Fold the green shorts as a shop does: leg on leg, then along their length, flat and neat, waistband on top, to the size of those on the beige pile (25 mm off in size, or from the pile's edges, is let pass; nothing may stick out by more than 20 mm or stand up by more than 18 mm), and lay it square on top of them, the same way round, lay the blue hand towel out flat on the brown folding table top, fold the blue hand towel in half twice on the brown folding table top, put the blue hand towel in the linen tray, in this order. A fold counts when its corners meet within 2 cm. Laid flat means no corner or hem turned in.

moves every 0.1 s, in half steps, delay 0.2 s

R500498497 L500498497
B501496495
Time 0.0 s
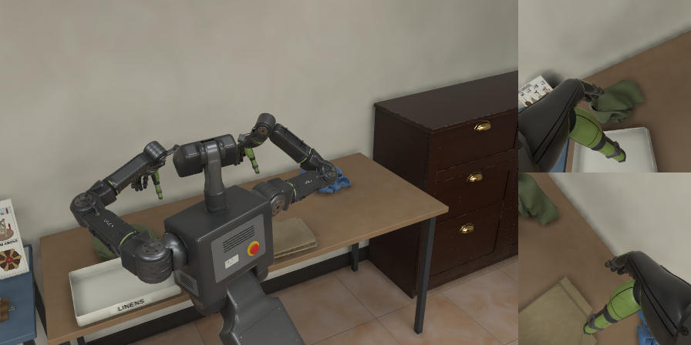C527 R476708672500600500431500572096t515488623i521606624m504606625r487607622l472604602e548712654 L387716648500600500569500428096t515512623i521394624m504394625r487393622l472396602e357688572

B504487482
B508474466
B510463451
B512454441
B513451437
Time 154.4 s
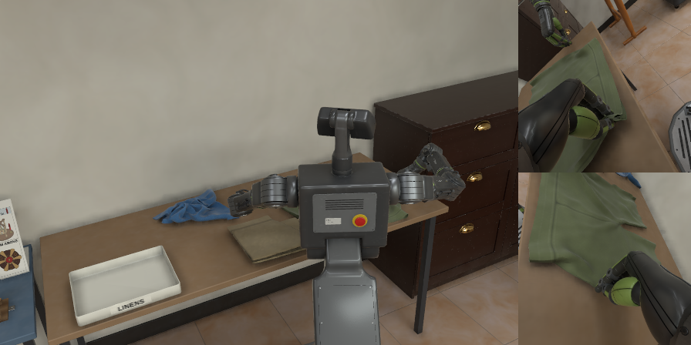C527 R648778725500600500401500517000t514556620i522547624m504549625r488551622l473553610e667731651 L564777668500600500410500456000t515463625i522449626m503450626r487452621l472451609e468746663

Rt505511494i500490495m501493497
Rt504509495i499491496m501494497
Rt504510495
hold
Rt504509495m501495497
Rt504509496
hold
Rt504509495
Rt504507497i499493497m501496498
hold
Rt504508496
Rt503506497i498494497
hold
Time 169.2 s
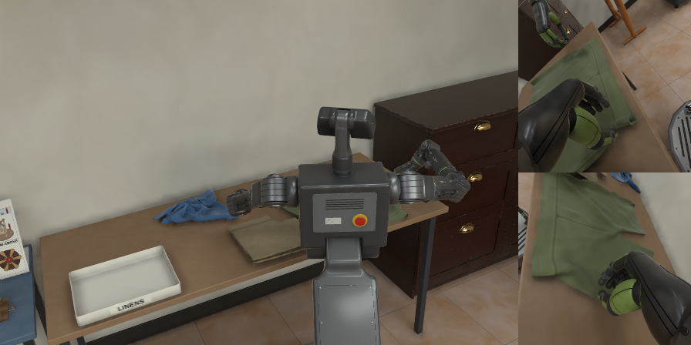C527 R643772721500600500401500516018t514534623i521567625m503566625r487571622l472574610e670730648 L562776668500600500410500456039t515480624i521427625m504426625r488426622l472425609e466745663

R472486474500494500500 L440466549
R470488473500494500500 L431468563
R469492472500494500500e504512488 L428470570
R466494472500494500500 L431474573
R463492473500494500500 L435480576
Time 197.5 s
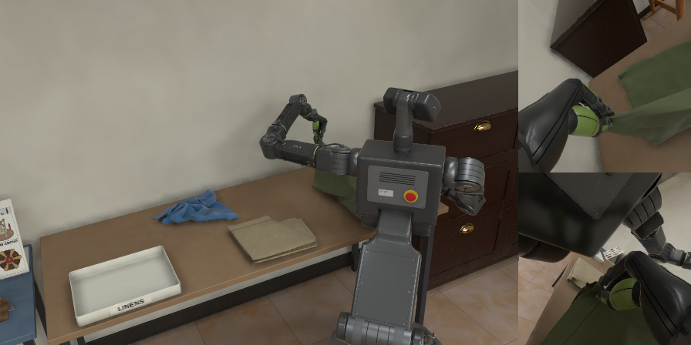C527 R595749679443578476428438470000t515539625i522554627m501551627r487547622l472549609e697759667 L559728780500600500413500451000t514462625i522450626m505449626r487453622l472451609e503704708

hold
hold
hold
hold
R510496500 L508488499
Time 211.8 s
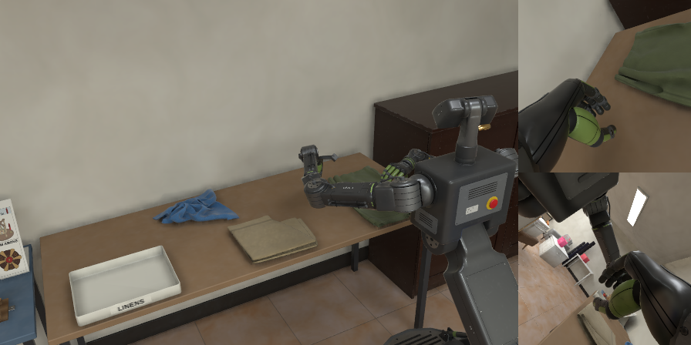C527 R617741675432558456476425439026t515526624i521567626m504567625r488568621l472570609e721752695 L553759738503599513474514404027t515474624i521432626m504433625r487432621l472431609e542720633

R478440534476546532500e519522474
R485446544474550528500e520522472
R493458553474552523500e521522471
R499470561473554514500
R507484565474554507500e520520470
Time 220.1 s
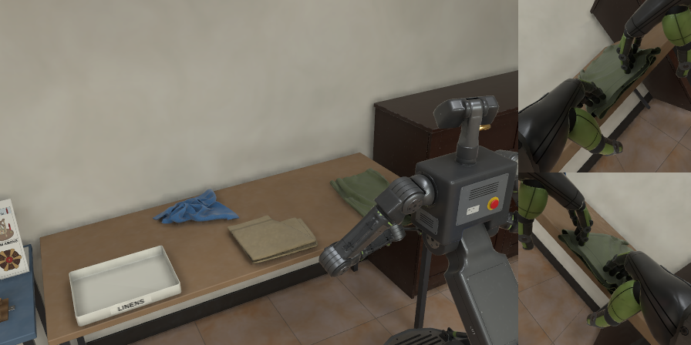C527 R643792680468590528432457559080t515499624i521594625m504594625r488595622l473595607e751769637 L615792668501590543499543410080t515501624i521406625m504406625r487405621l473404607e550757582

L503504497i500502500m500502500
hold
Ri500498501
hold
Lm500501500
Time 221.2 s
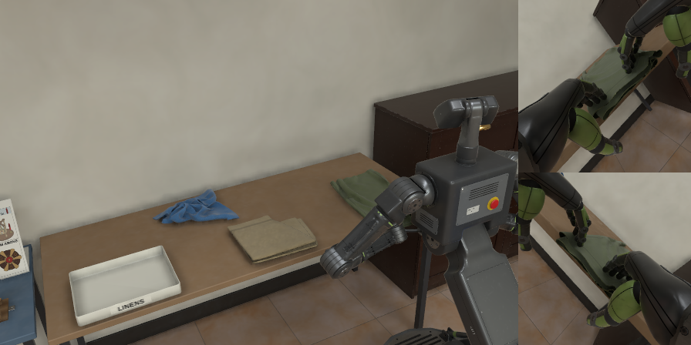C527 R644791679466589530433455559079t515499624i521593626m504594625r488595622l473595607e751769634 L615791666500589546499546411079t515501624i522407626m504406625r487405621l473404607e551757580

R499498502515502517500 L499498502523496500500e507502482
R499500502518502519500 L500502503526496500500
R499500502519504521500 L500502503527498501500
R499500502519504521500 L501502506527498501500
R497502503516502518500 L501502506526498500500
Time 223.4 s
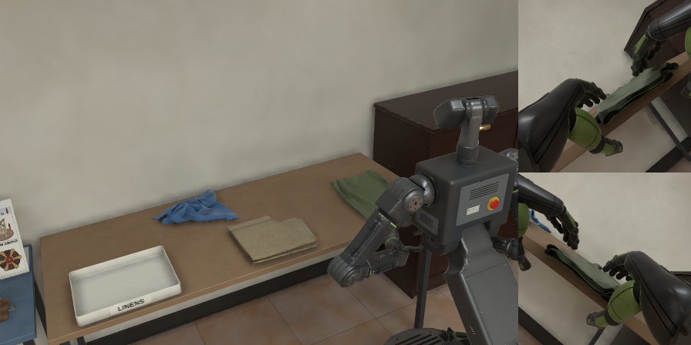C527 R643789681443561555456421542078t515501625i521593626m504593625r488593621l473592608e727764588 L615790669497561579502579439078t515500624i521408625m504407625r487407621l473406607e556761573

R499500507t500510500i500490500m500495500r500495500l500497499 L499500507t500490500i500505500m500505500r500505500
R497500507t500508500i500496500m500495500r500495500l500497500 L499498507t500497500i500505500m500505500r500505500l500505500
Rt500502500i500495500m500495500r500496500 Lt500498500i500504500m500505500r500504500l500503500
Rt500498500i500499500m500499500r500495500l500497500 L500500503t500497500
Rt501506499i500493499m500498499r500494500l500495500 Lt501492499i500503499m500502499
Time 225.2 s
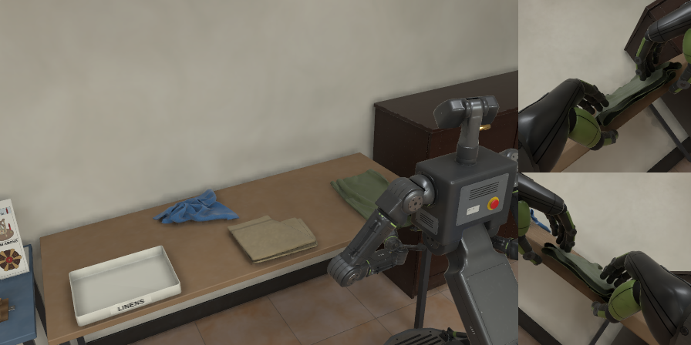C527 R642790683443561555456421542040t515520624i521575625m504575625r488574622l473577609e728766591 L614790671497561579502579439041t515481624i521425625m504426626r487425622l473423609e556761574

Ri500495500m500496500r500495500l500495500 Lt500496500i500504500m500505500r500505500l500505500
Rt500503500i500495500m500496500r500495500l500495500 Lt500496500i500504500m500506500r500505500l500505500
Rt500503500i500495500m500496500r500495500l500495500 Lt500496500i500504500m500506500r500505500l500505500
Rt500504500i500495500m500496500r500495500l500495500 Lt500495500i500504500m500506500r500505500l500505500
Ri500495500m500496500r500494500l500495500 Lt500495500i500504500m500506499r500505500l500505500
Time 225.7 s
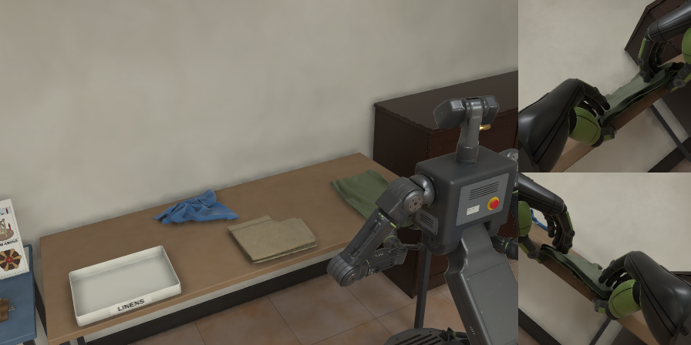C527 R641789683443561555456421542026t515526624i521566625m504568625r488566622l472570609e728767592 L614789672497561579502579439026t515474624i521432625m504434626r487433622l472432609e556761574

Rt500504500i500495500m500496500r500494500l500494500 Lt500495500i500505500m500506499r500505500l500505500
Rt500504500i500494500m500495500r500494499l500494500 Lt500495500i500505500m500506499r500505500l500505500
Rt500504500i500494500m500495500r500493499l500494500 Lt500495500i500505500m500506500r500505500l500505500
Rt499504500i500493499m500495500r500493499l500494500 Lt500495500i500505500m500506500r500505500l500505500
Rt499505500i500492499m500495500l500494500 Lt500494500i500505500m500507499r500505500l500505500
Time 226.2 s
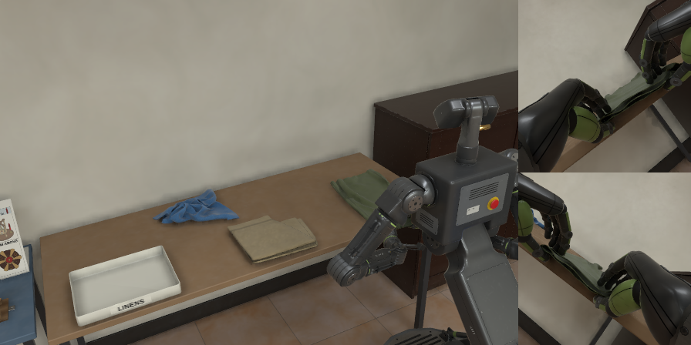C527 R641789683443561555456421542016t516530624i521560626m504562625r487560622l472562609e728767592 L614789672497561579502579439014t515468625i521438625m504441626r487440622l472439609e556761574

Rt500505500i500492499m500495500r500494499l501494500 Lt500494500i500506500m500503499r500506500l500505500
Rt500506500i500492499m500494500r500493499l501494500 Lt500493499i500507499m500502498r500506500l501505500
Rt500507499i499497499m500493499l501495500 Lt500491499i500508499r500506500l501505500
Rt500503499m500492499r501493499 Lt500493499m500504498r500503499
Rt500512496i499492497m500495497r501496499 Lt501484494i500510496m501508497l500501500
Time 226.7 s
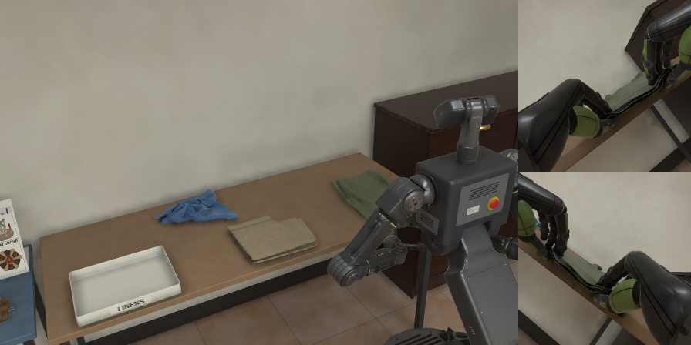C527 R641789683443561555456421542007t515533625i522554627m504557627r487554622l472552610e728767592 L614789672497561579502579439005t515463626i521443627m504442627r487449622l472447609e556761574

Rt502524491i499485494m501492495r502495498 Lt502472488i499517493m501512496r501502499l500501500
Rt504535485i498480492m501489494r502493497 Lt504463481i498522490m501514494
Rt504537483i497480491m501488494 Lt503465482
Rt504537483
hold
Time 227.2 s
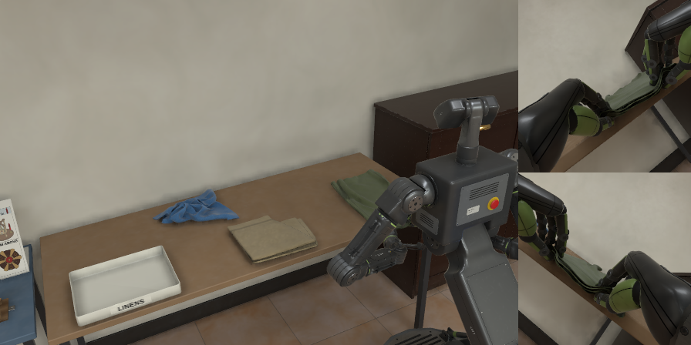C527 R641788683443561555456421542003t515534625i522550626m504555626r488550622l473549610e728767592 L614789672497561579502579439002t516460625i522443627m504443627r488452622l472451609e556761574

hold
R503504500 L502500501
R504498498 L503494500
R505490497i497479490 L503486497
R505480497 L501480496
R503472500494500498500 L498474499496500499500
R500468503490500497500e587510589 L500468503491500495500
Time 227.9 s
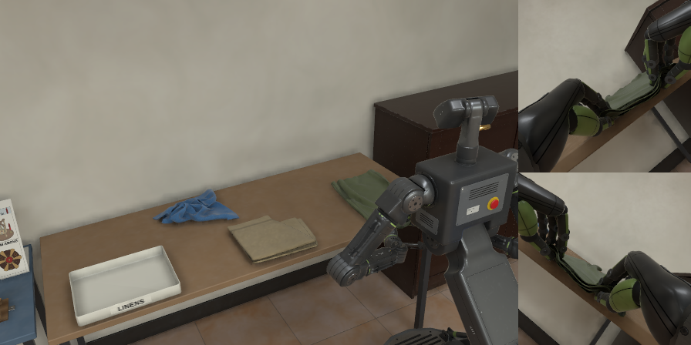C527 R642787682443561555455421542002t516536625i522552626m504554626r488548622l473549610e730766592 L614787671497561579502579439001t516460625i522444627m504444627r488452622l473451609e556761574

R501470506490502497500e579508603 L502468507491500495500
R501476506493502497500 L502472504491500495500
R500480503493500497500e535500567 L499478502493500497500
R498484499r500498499 L498484499494500498500
R498492499497500497500 L500490500
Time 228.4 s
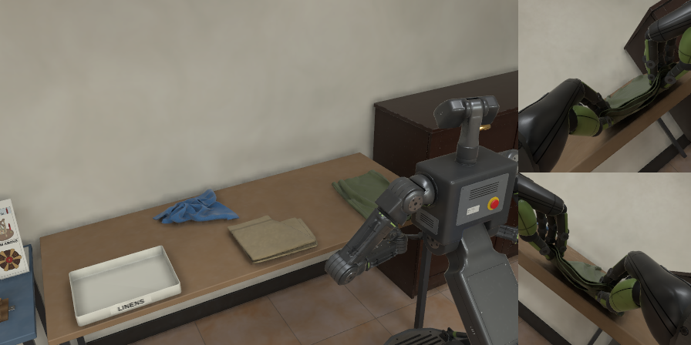C527 R642780683445566551454425548002t516537625i521553626m504554626r488546621l473549610e747767612 L614780671500567575505574433001t516460625i522444627m504444627r488452622l473451609e554759574

hold
hold
hold
hold
B496500500
B486500501
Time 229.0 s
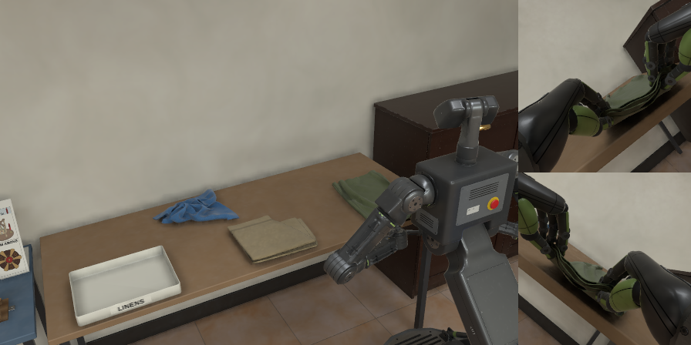C527 R642779682446569549452428550002t516537625i521553626m504554626r488546621l473549610e750768618 L614778671500569573506573432001t516460625i522444627m504444627r488452622l473451609e553759574

B472500502
B460500502
B452499502
R504496495 B450499502
B452499503
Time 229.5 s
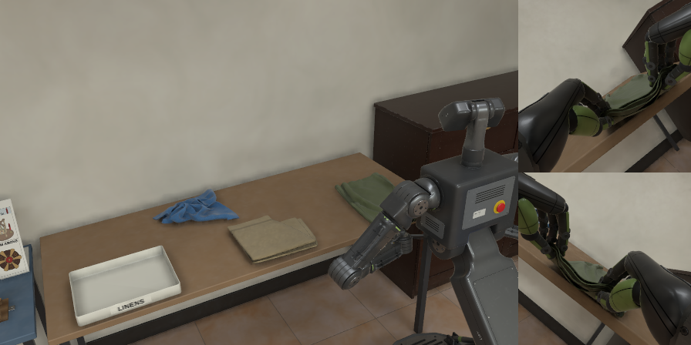C527 R645779673446569548452428550002t516537625i521553626m504554626r488546621l473549610e754767608 L618778662500569573506572431001t516460625i522444627m504444627r488452622l473451609e558759564

B461500502
B473500501
B488500501
hold
hold
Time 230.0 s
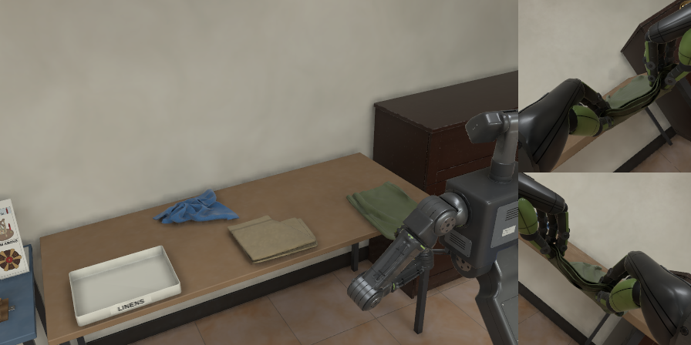C527 R655778650445569548452427549002t516537625i521553626m504554626r488545621l473549610e764768589 L628778639499568573506573432001t516460625i522444627m504444627r488453622l473451609e567759543

hold
hold
hold
hold
hold
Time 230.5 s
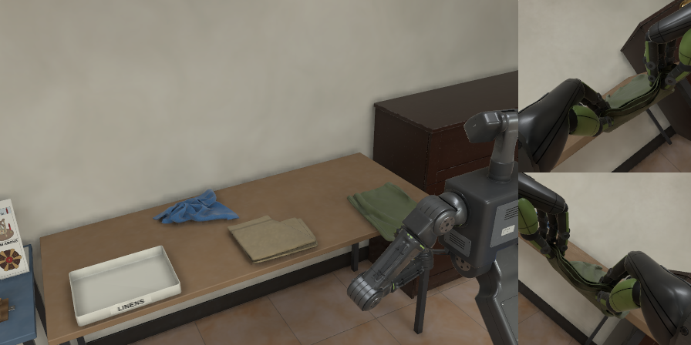C527 R655779651446569548452428549002t516537625i521553626m504554626r488545620l473549610e764767588 L627778639499569573506573432001t516460625i522444627m504444627r488453622l473451609e567759542

hold
R498498506494500498500 L498498506494500498500
R498496509490500497500 L495498509488500496500
R497494516485500493500 L494494513485500493500
R495492519479502491500 L493492518481500492500
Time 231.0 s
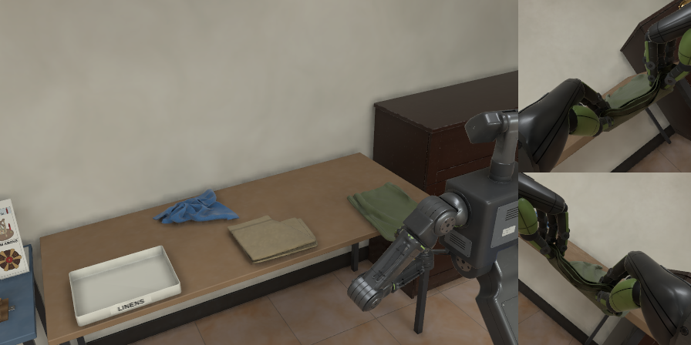C527 R655779651446570547451429550002t516537625i521553626m504554626r488545620l473549610e764768590 L627778639500570572507572430001t516460625i522444627m504444627r488453622l473451609e567759542

R494488521476502488500 L492488522476500488500
R494484521474500487500 L492484522474502487500
R495480522474500487500 L491480521473502489500
R494480523474500487500 L488480521475500490500
R491478524473500489500 L490480522475500490500
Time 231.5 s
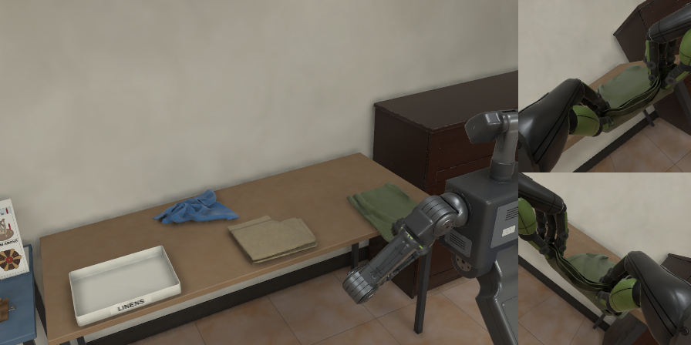C527 R654776655453582533447444563002t515537625i521553626m504554626r488545620l473549610e763770609 L626776643507582557512556418001t516460625i522444627m504445627r488453622l473451609e564757550

R491472524475500490500 L490476522473502489500
R490466525478500490500 L487470523476502488500e476468555
R490462525478500490500 L487466523478500490500
R490454525478500490500e441488576 L487458526478498490500
R490446525479500491500 L487448526479500491500
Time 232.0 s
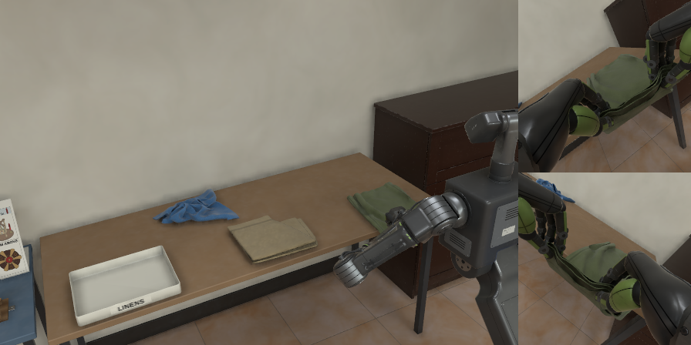C527 R651770661462592512442466574002t515536625i521553626m504554626r488545620l473549610e752771629 L623770649517592536516534407000t516460625i522444627m504445626r488453622l473451609e559751564

R490440525479502491500 L485442524478500492500
R490438522480502489500 L488438521479500491500
R490436518482500490500 L489436520481500492500
R493438512485498493500e451454566 L492438516484500495500
R497440507489500494500e473444565 L496440512488500496500
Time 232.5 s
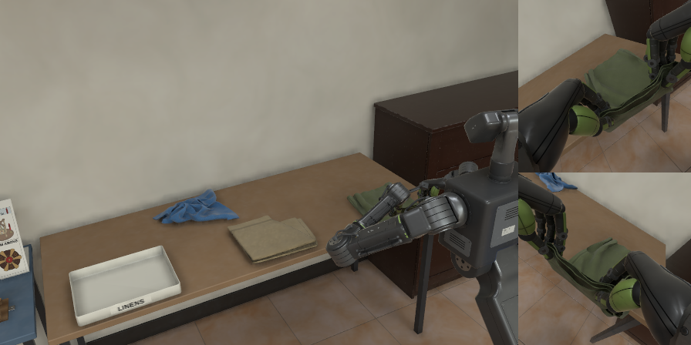C527 R648756667470595493440487579002t515536625i521553626m504554626r488545620l473549610e734766649 L620757655525595518518513403000t516460625i522444627m504445626r488453622l473451609e555742579

R499444507493500497500e485442560 L499442507493500497500
R499450507494500498500e492446551 L497448503494500498500
R501452508494500498500e496446543 L499450502495500496500
R502460504497500497500e498454532 L499460502497500497500
R502470501497500497500 L500472500497500500500
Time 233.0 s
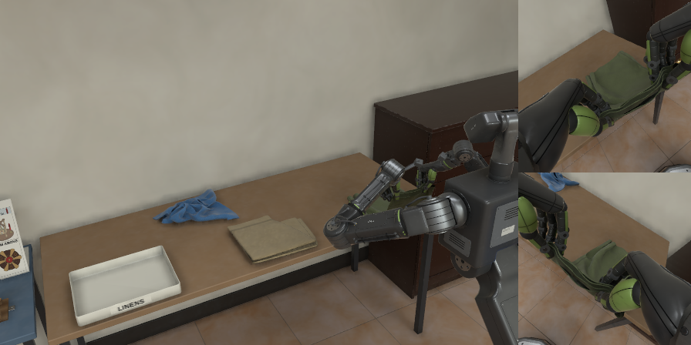C527 R647741669475595484439497579002t515536625i521552626m504554626r488545620l473549610e726752665 L619742658529595508518502402000t516460625i522444627m504445626r488453622l473451609e555733590

Re498484512 L501486498
R503494500 L500494497
R503498500 L500498497
hold
hold
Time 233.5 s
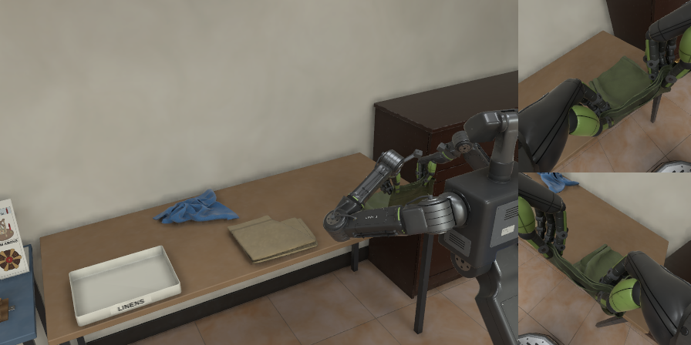C527 R647735670476595481439500579002t515536625i521552626m504554626r488545620l473549610e726745670 L619735658530595506518500402000t516460625i522444627m504445626r488453622l473451609e555730594

hold
R497498510e505494504 L495498509
R492496522e508484509 L492496519498500499500
R486492533498500499500e510472516 L486492533
R483490540e510464519 L483490543
R482488547e509464518 L480488550498498499500
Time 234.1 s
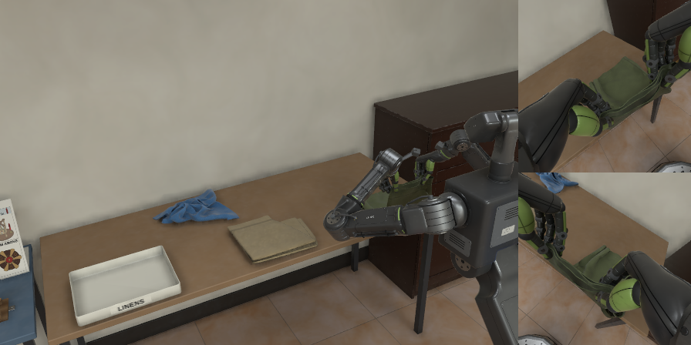C527 R645735673476595481439501580002t515536625i521552626m504554626r488545620l473549610e726743671 L617735661531595505518499402000t516460625i522444627m504445626r488453622l473451609e555730594

R481488552497500500500 L477488551
R481488549 L479486545497500500500
R480490540 L481488536
R484492533500500500500 L486490530
R488494524 L490494522
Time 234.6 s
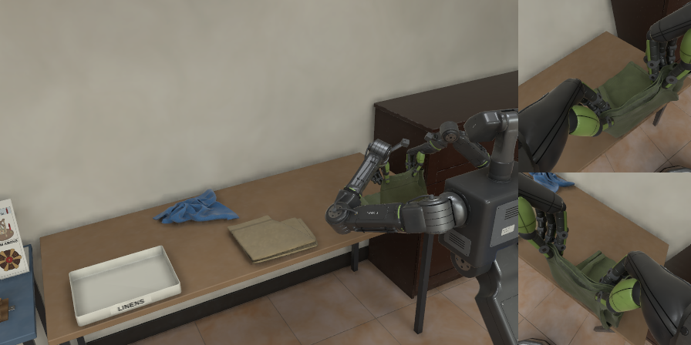C527 R640732686477595478439503579002t515536625i521552626m504554626r488545620l473549610e726735675 L612732675531595502518497402000t516460625i522444627m504445626r488453621l473451609e558727600

R496496512 L494496511
L497496503500500500500
hold
hold
hold
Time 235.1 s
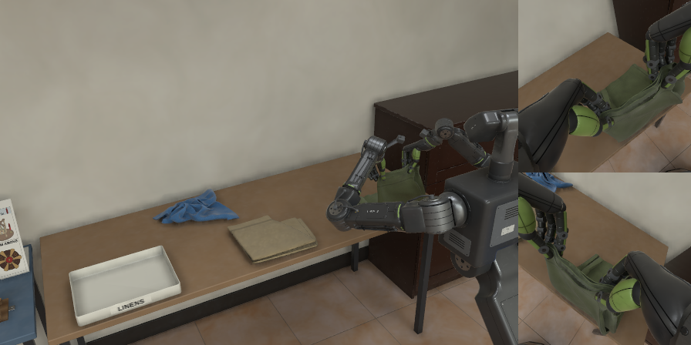C527 R638731691477595478439503579002t515536625i521552626m504554626r488545620l473549610e724733676 L610731679531595502518496402000t516460625i522444627m504445626r488453621l473451609e559725602

hold
B501500500
R501498498 B507500500
B519500500
B532500500
L497504507 B541500500
R495504509498500499500 B546500500
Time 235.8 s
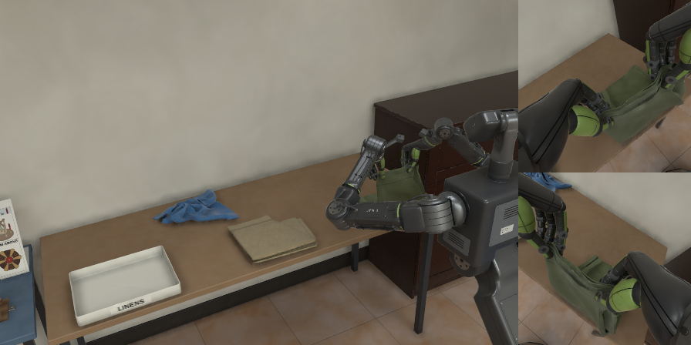C527 R637731693476595479439503579002t515536625i521552626m504554626r488545620l473549610e722733680 L609731681531595503518497402000t516460625i522444627m504445626r488453621l473451609e557725606

R499500502 B546500500
B540500500
B531500500
B517500500
hold
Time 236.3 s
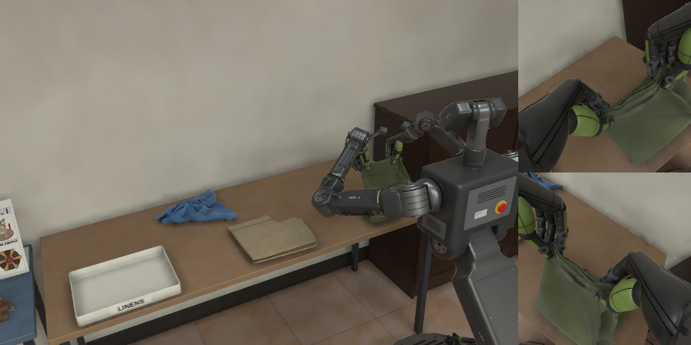C527 R626732716477595478439504579002t515536625i521552626m504554626r488545620l473549610e713733701 L598732705531595502518496402000t516460625i522444627m504445626r488453621l473451609e548725627

hold
hold
hold
hold
R499500504
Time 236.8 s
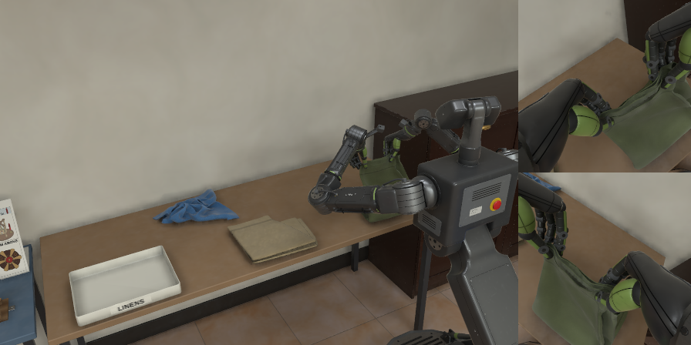C527 R625731718477595479439503579002t515536625i521552626m504554626r488545620l473549610e711733705 L597731706531595503518497402000t516460625i522444627m504445626r488453621l473451609e546725631

hold
hold
hold
hold
hold
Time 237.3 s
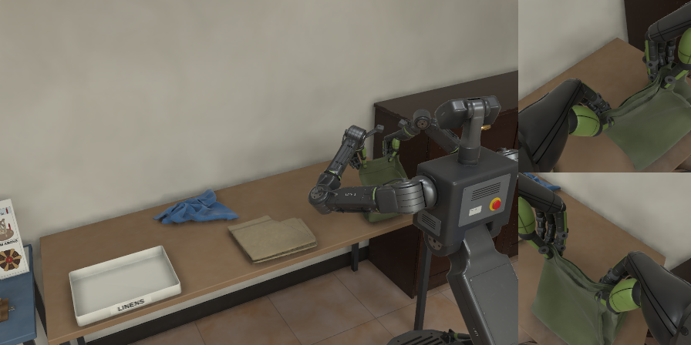C527 R625731719477595478439503579002t515536625i521552626m504554626r488545620l473549610e711733705 L597731708531595502518497402000t516460625i522444627m504445626r488453621l473451609e546725631

hold
hold
R498504506498500499500 L499506504498500499500
R493514515496500499500 L496516515496500499500
R488526524493500497500 L491526526493500497500
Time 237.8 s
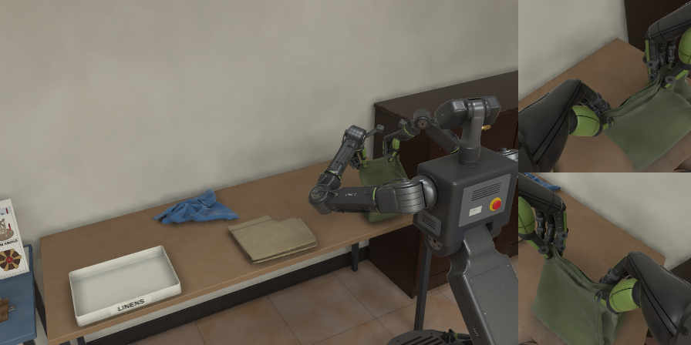C527 R625731719477595478439503579002t515536625i521552626m504554626r488545620l473549610e711733705 L597731708531595502518497402000t516460625i522444627m504445626r488453621l473451609e546725631

R488536531491500495500 L489530535491500495500
R487538536491500495500 L488536537491500495500
R487540536491500495500 L487542536490500497500
R485542537489500494500 L487544536490500497500
R485544537491500495500 L485544537491498495500
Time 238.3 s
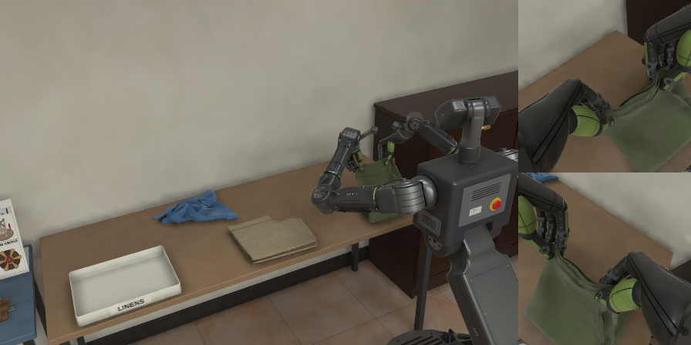C527 R622739727480594471440511579002t515536625i521552626m504554626r488545620l473549610e708735704 L594739715534594496518489402000t516460625i522444627m504445626r488453621l473451609e549727634

R485544537493500497500 L484546536491498495500
R482544535493500497500 L484548533493500497500
R484546536494500498500 L485548534494500498500
R487548536496500499500 L487546536496500499500
R491546534497500497500 L488546534496500499500
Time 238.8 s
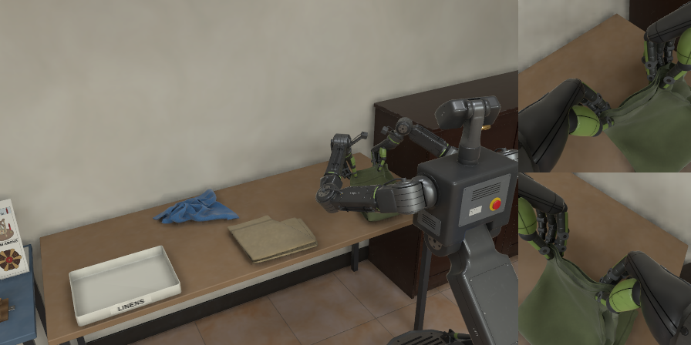C527 R618752737484591462440521577002t515536625i521552626m504553626r488545620l473549610e702735704 L590752725538591487517479404000t516460625i522444627m504445626r488453621l473451609e555729639

R492544532497502497500 L489548532497498497500
R488544531497502497500 L488546531497498497500
R484544529496500499500 L486546530496500499500
R487540526496500499500 L486542530496500499500
R491536524497500497500 L486540527
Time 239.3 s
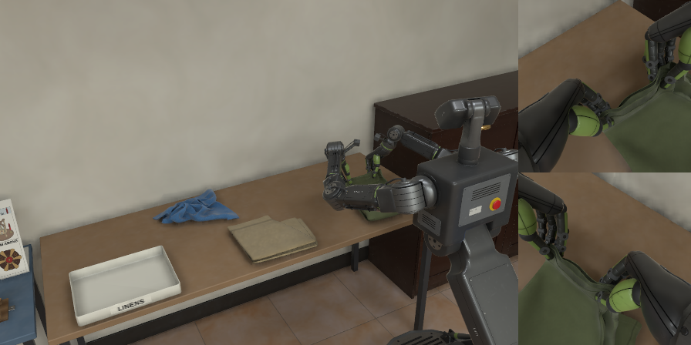C527 R614766747486590458441527576002t515536625i521552626m504553626r488545620l473549610e695735703 L587766735541590482517473405000t516460625i522444627m504445626r488453621l473451609e562731645

R492528519 L489530520498500499500
R494520513 L491520511
R498512506500502500500 L496508505
hold
hold
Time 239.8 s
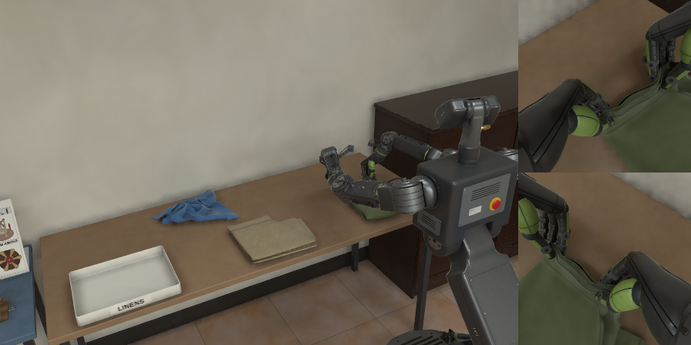C527 R611775753488589455441530575002t515536625i521552626m504553626r488545620l473549610e686731702 L583776742542588479516470406000t516460625i522444627m504445626r488453621l473451609e571728652

hold
L500498497499498502500
hold
R503496497 L501496496500500500500
R503494493
